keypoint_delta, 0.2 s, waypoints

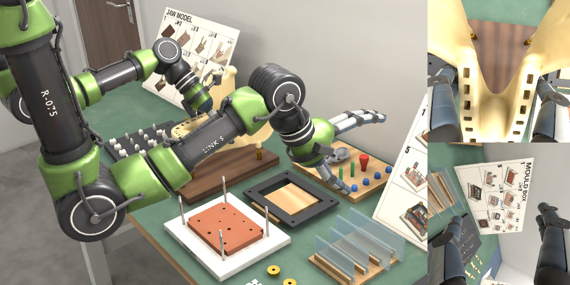R 216 548 883, 81 48 34, 41 -87 27, 126, tips 0 -75 146, 12 74 147, -12 74 147. L -66 689 1288, 28 93 22, 57 2 -82, 117, tips 0 67 146, 12 -71 147, -12 -65 147. Base. Camera 809, -5 49 87, 100 10 0

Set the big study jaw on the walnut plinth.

R501499499497502502499503502t500500500i500500500m500500500 L501506500492499512508499489t500474504i500524505m500524503 B500500500
